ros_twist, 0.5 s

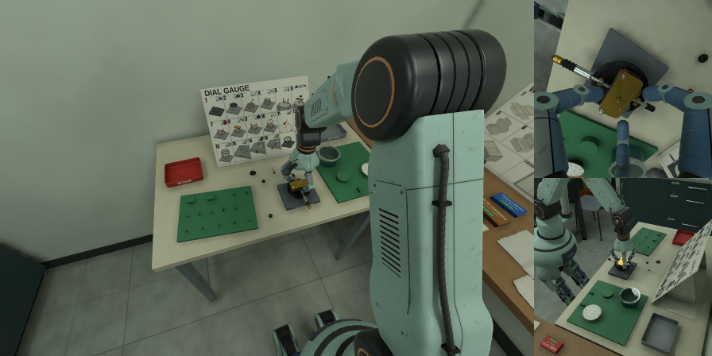R 467 -65 66, -4 1 -100, 100 0 -4, 57, tips 0 -37 138, 32 18 138, -31 18 138. Base. Head -17 50. Camera 47 187 649, 62 -19 -77, -29 -96 0

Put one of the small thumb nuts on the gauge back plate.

twist: {linear: {x: -0.026, y: 0.048, z: 0.060}, angular: {x: 0.01, y: -0.01, z: 0.29}}
gripper: {position: 0.044}
thumb: {thumb_x: 0.000, thumb_y: 0.015, thumb_z: -0.006}
index: {index_x: -0.015, index_y: -0.009, index_z: -0.009}
middle: {middle_x: 0.016, middle_y: -0.009, middle_z: -0.010}
cmd_vel: {linear: {x: 0.000, y: 0.000}, angular: {z: 0.000}}
head: {pan: 0.00, tilt: 0.00}
